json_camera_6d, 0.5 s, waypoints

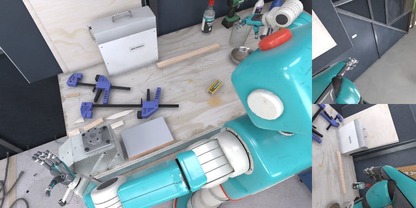R 349 -274 738, 13 28 95, -74 -61 28, 63, tips 10 -8 81, 14 69 82, 3 70 83, -8 70 80, -19 69 68. L -308 187 505, -43 -17 -89, 55 73 -40, 63, tips 10 24 69, 14 -87 70, 3 -88 71, -8 -88 68, -21 -83 54. Camera 2014, -6 -54 -84
{"right": {"position": [0.349, -0.274, 0.738], "rotation": [-0.659, 0.742, -0.126, -0.741, -0.611, 0.278], "gripper": 0.063, "thumb": [0.010, -0.008, 0.081], "index": [0.014, 0.069, 0.082], "middle": [0.003, 0.070, 0.083], "ring": [-0.008, 0.070, 0.080], "little": [-0.019, 0.069, 0.068]}, "left": {"position": [-0.308, 0.187, 0.505], "rotation": [-0.719, 0.659, 0.218, 0.549, 0.732, -0.403], "gripper": 0.063, "thumb": [0.010, 0.024, 0.069], "index": [0.014, -0.087, 0.070], "middle": [0.003, -0.088, 0.071], "ring": [-0.008, -0.088, 0.068], "little": [-0.021, -0.083, 0.054]}}

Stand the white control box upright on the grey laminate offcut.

{"right": {"position": [0.349, -0.274, 0.738], "rotation": [-0.659, 0.741, -0.126, -0.741, -0.611, 0.278], "gripper": 0.063, "thumb": [0.010, -0.008, 0.081], "index": [0.014, 0.069, 0.082], "middle": [0.003, 0.070, 0.083], "ring": [-0.008, 0.070, 0.080], "little": [-0.019, 0.069, 0.068]}, "left": {"position": [-0.279, 0.166, 0.528], "rotation": [-0.877, 0.473, -0.078, 0.363, 0.547, -0.754], "gripper": 0.063, "thumb": [0.010, 0.024, 0.069], "index": [0.014, -0.087, 0.070], "middle": [0.003, -0.087, 0.071], "ring": [-0.008, -0.088, 0.068], "little": [-0.021, -0.083, 0.053]}}
